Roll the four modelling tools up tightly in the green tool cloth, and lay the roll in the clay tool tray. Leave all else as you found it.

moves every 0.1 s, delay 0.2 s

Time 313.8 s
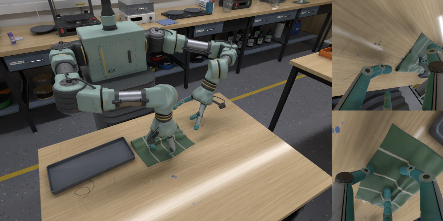C537 R494648393499600503446497584071t500456646i537521646m462522647e424583385 L524644431460588476507476403111t500596640i498502639m421454643e573600511

hold
hold
hold
R498500502t500495500i504502501m497502500
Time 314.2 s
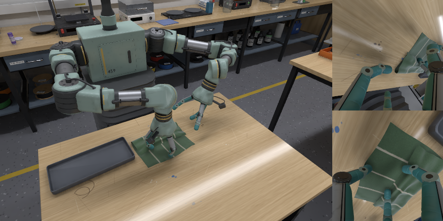C537 R494648393499600502446498584076t500452647i539522646m461523647e424583385 L524644431460588476507476403111t500596640i498502639m421454643e573600511

R497500503t500490500i507504501m494504500
R497500503
R497500503t500492500i505503500
Rm497501500
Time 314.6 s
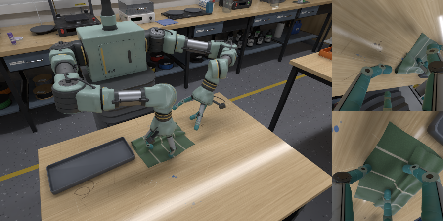C537 R493648394499600502446498584085t500447647i543525647m457525647e424583385 L524645431460588476507476403111t500596640i498502639m421454643e573600511

Rt500497499i503502499
Ri500500499m501499500
Rt500505500i494497500m507496500
Rt500509500i489494499m511494499
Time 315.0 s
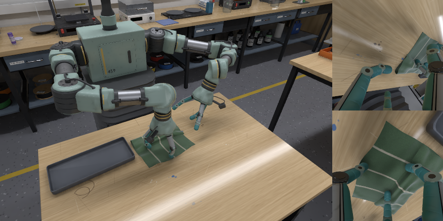C537 R493648394499600502446498584092t500443646i546526646m455526647e423583385 L524645431460588476507476403111t500596640i498502639m421454643e573600511

Rt500510500i489494499m510494498
R497499502500500500500t500504500i497498500m502499500
R497499504t500494501i509505501m491506501
R497499504t500489500i516509501m484509501
